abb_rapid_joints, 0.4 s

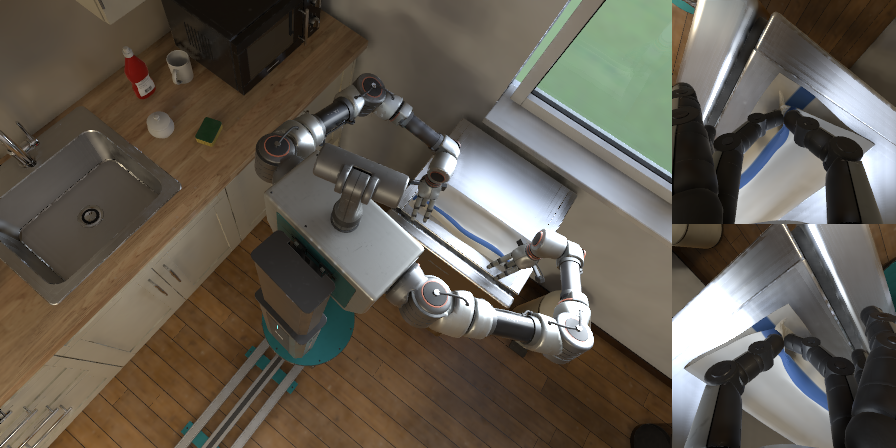R joints 78 61 -101 82 -93 68 46, 544 -426 46, 0 0 -100, -92 40 0, 0, tips 0 -9 145, 23 77 145, 0 7 147, -23 77 145. L joints 82 6 -107 77 -94 71 109, 496 -36 46, 0 0 -100, 81 59 0, 0, tips 0 9 145, 23 -87 142, 0 -7 146, -23 -78 145. Torso joints 784. Base. Camera -297 -183 1454, 33 19 -93, 70 -71 10
T_ROB_R: MoveAbsJ [78.1,60.8,-100.9,81.6,-92.7,68.1,45.6], vmax, fine, tool0;
T_ROB_R: g_MoveTo 0.0;
T_ROB_R: Set_thumb [0.0,-9.2,144.7];
T_ROB_R: Set_index [23.0,77.1,145.4];
T_ROB_R: Set_middle [0.0,7.0,146.5];
T_ROB_R: Set_ring [-23.0,77.1,145.4];
T_ROB_L: MoveAbsJ [81.7,6.2,-107.0,77.1,-94.2,71.0,109.1], vmax, fine, tool0;
T_ROB_L: g_MoveTo 0.0;
T_ROB_L: Set_thumb [0.0,8.8,144.7];
T_ROB_L: Set_index [23.0,-86.6,141.6];
T_ROB_L: Set_middle [0.0,-6.8,146.4];
T_ROB_L: Set_ring [-23.0,-77.7,145.3];
Set_torso [784.3];
Set_base [0.0,0.0,0.0];

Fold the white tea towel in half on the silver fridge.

T_ROB_R: MoveAbsJ [76.2,59.8,-101.1,79.9,-92.9,66.2,45.0], vmax, fine, tool0;
T_ROB_R: g_MoveTo 0.1;
T_ROB_R: Set_thumb [0.0,21.2,125.1];
T_ROB_R: Set_index [23.0,77.7,145.1];
T_ROB_R: Set_middle [0.0,-36.8,111.9];
T_ROB_R: Set_ring [-23.0,77.7,145.1];
T_ROB_L: MoveAbsJ [80.0,5.7,-107.7,75.6,-95.2,69.8,108.5], vmax, fine, tool0;
T_ROB_L: Set_thumb [0.0,-22.0,125.2];
T_ROB_L: Set_index [23.0,-88.7,139.3];
T_ROB_L: Set_middle [0.0,36.0,112.9];
T_ROB_L: Set_ring [-23.0,-78.3,145.3];
Set_base [-0.1,0.0,0.0];
